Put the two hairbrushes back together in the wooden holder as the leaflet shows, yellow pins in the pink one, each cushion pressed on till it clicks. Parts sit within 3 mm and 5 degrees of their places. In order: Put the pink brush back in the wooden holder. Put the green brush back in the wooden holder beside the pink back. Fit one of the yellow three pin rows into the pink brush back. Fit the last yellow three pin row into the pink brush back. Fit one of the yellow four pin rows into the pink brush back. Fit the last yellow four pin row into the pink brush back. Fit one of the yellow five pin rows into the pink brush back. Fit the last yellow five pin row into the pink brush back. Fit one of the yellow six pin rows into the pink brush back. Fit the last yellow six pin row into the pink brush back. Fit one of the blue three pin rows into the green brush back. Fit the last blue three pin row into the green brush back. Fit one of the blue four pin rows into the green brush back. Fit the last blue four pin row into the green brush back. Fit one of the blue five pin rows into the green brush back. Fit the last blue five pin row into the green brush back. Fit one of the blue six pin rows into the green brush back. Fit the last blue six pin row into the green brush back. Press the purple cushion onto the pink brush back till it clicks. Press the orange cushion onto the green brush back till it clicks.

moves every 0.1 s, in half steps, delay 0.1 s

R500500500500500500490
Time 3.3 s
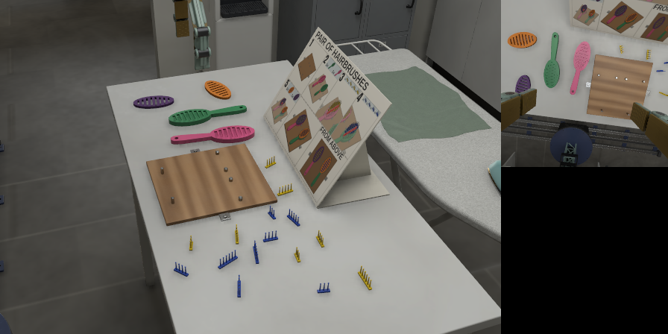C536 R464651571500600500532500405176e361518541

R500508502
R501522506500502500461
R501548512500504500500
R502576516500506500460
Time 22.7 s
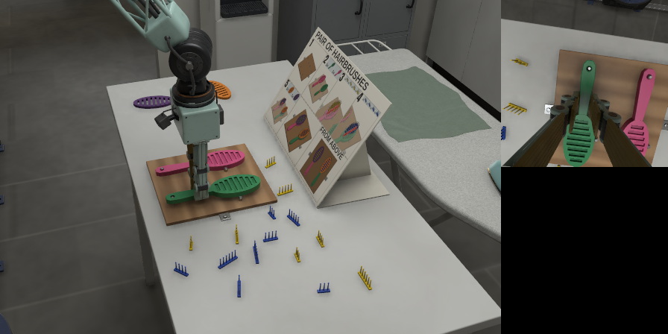C536 R470711516500600500468500595022e389541515

R500510500
hold
R500504500
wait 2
R500504500500500500514
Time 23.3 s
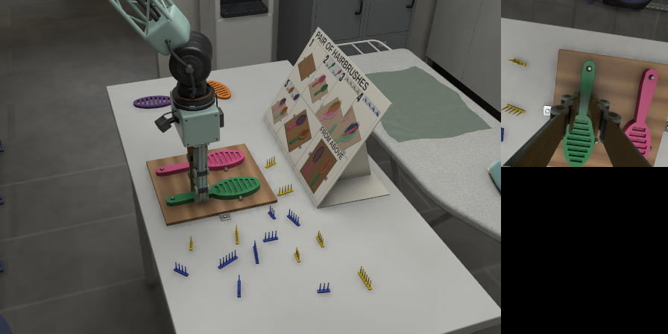C536 R470712516501600500468500595022e389541515

R500504500500500500511
hold
hold
hold
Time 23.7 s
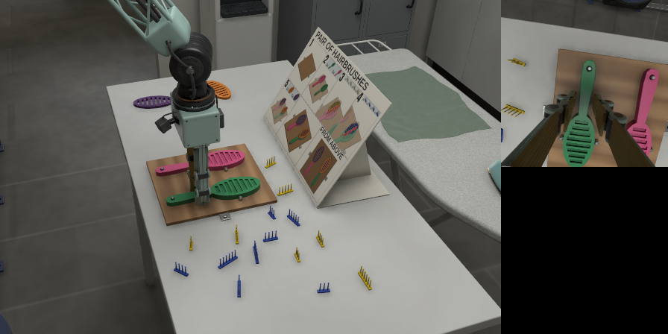C536 R470713516500600500468500595034e389542515

hold
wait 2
R500484500
R500468500
R499450496
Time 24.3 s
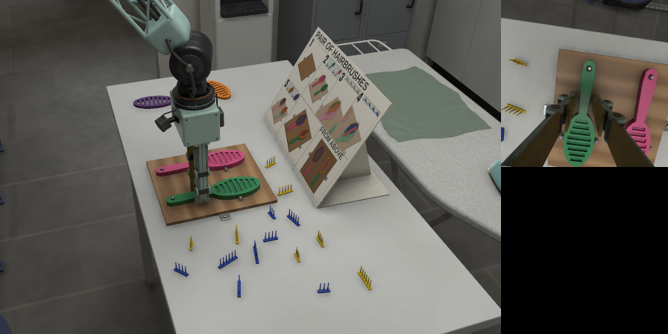C536 R470710516501600500468500595034e388540515

R500446492
R498456486500494502500
R498474484500486502500
R500488484500474500500
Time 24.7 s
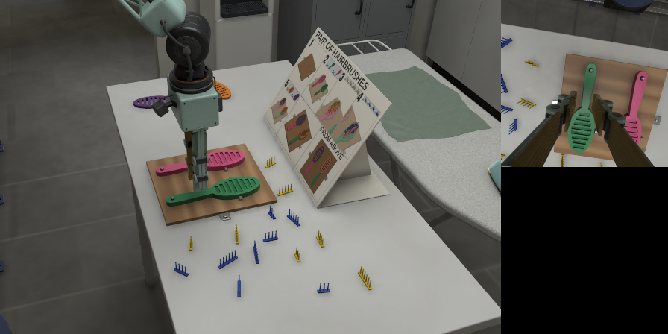C536 R469701513501600500464500593034e383535513

R500492484500466500500
R500496484500462500500
R500498484499462502500
R498496484498462500500
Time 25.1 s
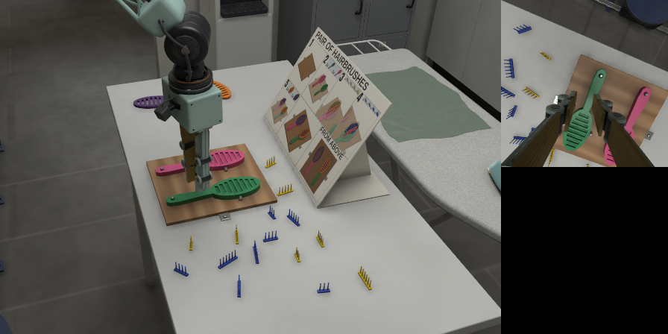C536 R469699510500600500440500580034e383534511

R500498484500462500500
R497498482500462500500
R500500484500462500500
R498500486500462500500
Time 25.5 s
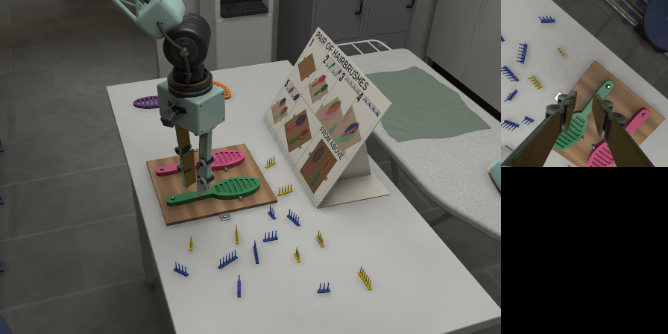C536 R469699506500600500420500560034e383534509

R500500484500462500500
R499500482498462500500
R497500482498462500500
R498500484500462500500
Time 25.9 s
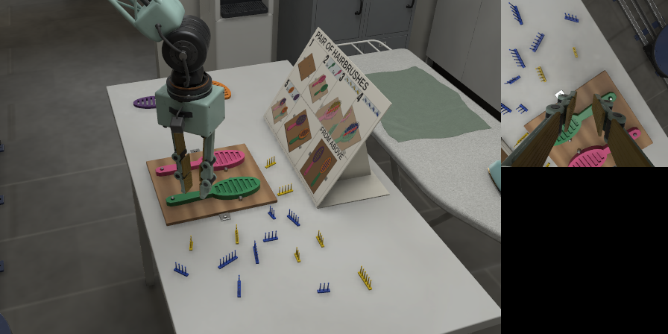C536 R469699503500600500406500534034e383534507

R500500484500462500497
R500500484500462500500
R498500484500462500500
R498500484500462500500
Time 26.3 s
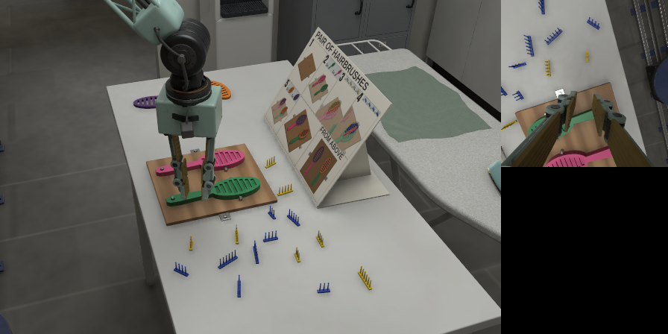C536 R469699499500600501400500506031e382534505

R500500484500462500500
R499500482498462500500
R499500482498462500500
R500500484500462500500
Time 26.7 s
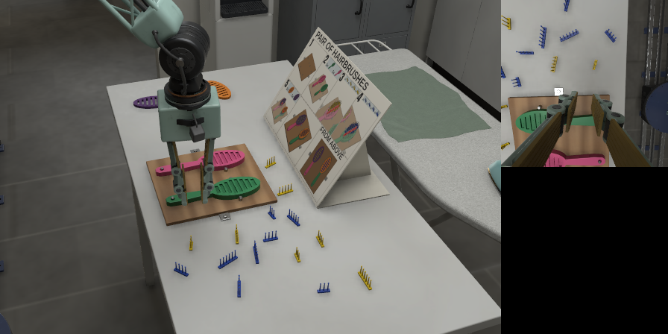C536 R469699496500600500403500478031e382534503

R500500484500462500500
R498500484500462500500
R498500484500462500500
R498502484500462500500
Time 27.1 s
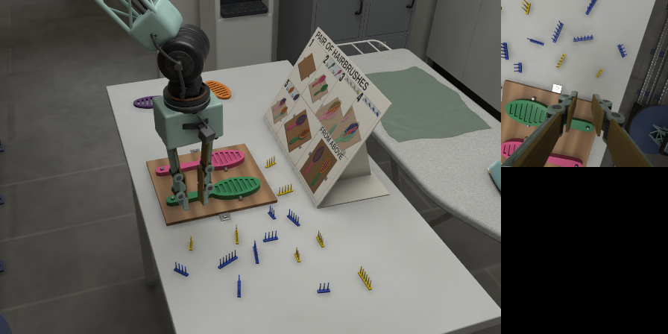C536 R468699492500600501413500451031e382534501

R500500484500462500500
R500500484498462500500
R499500482498462500500
R498500484500462500500
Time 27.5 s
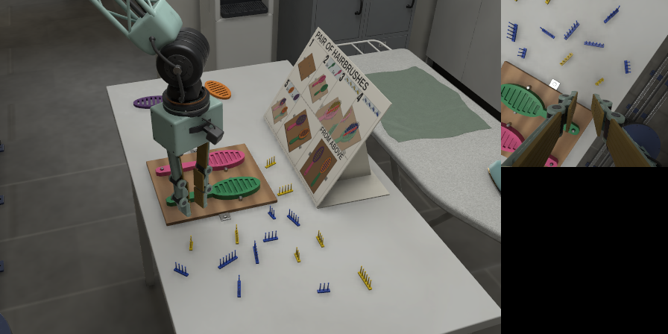C536 R468699489500600500431500428031e382535499

R498500484500462500500
R500502484500462500500
R500502484500462500500
R500502484500462500500
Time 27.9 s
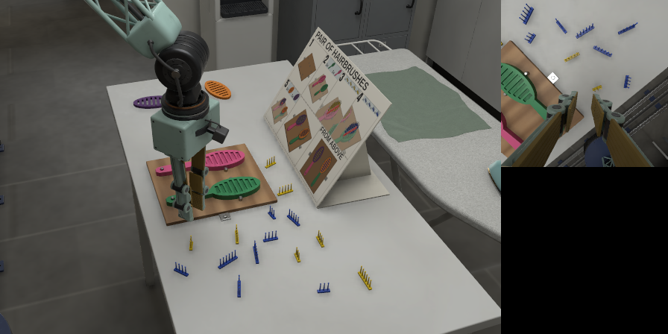C536 R468699485500600501454500411031e382535497

R498502484500462498500
R498504484500462498500
R498506484498462500500
R500508485498462500500
